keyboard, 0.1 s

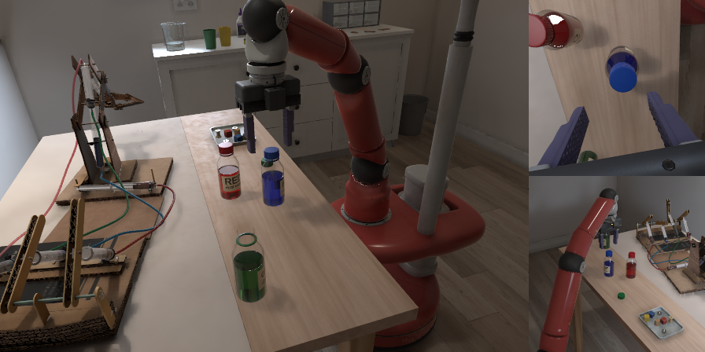R -5 289 663, -1 100 -2, 93 2 37, 65. Camera 443, -2 48 88, 100 5 0

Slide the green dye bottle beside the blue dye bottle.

> a1 r1 s15 k2 q11 j2 z7
